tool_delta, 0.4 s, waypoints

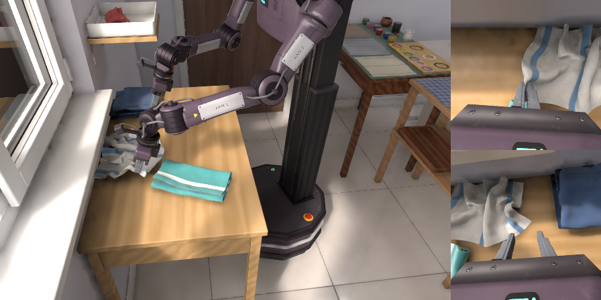R -273 684 1109, -37 93 -4, -11 0 99, 44. L -283 750 817, -36 93 0, -2 -1 100, 4. Base. Camera 1577, 0 64 77, 100 0 0

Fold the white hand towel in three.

R500500500500500500501 L499465496502504495496 B500500500
